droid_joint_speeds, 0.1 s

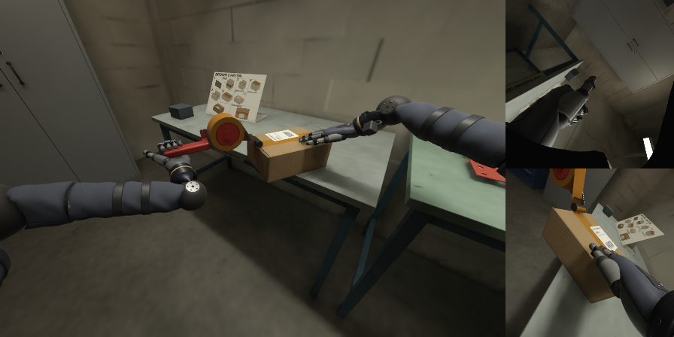R joints 113 53 -108 76 124 -54 -31, 644 -284 857, 11 9 -99, 69 71 14, 30, tips 55 104 75, 27 145 96, 4 154 102, -18 145 97, -40 123 85. L joints 95 37 -107 109 -15 -105 -82, 620 238 967, 52 27 81, -69 -43 58, 0, tips 65 -95 80, 22 -43 67, 5 -40 67, -12 -38 67, -28 -43 71. Torso joints 425. Base. Head -3 34. Camera 136 -4 1156, 83 -5 -56, -5 -100 0

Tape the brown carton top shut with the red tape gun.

[0.00, 0.00, 0.00, 0.00, 0.00, 0.00, 0.00, 0.84, 0.000, 0.000, 0.000, 0.000, 0.000, 0.000, 0.000, 0.000, 0.000, 0.000, 0.000, 0.000, 0.000, 0.000, 0.000, -0.40, -0.04, 0.06, -0.14, -0.22, -0.13, 0.58, 1.00, 0.000, 0.000, 0.000, 0.000, 0.000, 0.000, 0.000, 0.000, 0.000, 0.000, 0.000, 0.000, 0.000, 0.000, 0.000, 0.000, 0.000, 0.000, 0.00, 0.00, 0.00]
